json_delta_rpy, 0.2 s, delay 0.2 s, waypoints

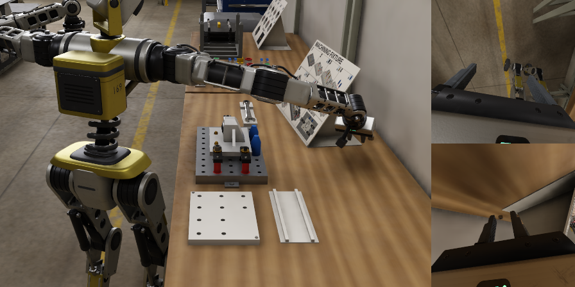R 303 -720 60, 70 -6 -71, 9 100 0, 31. L 322 321 182, 0 0 -100, 0 -100 0, 110. Base. Camera -1234 -801 690, 86 31 -41, 35 -94 2

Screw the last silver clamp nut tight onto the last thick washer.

{"right": {"position": {"x": 53.5, "y": -38.4, "z": -14.0}, "rotation": {"roll": -0.5, "pitch": -3.3, "yaw": -8.1}}, "left": {"position": {"x": 0.3, "y": 0.2, "z": -0.1}, "rotation": {"roll": 0.1, "pitch": 0.0, "yaw": 0.0}}}
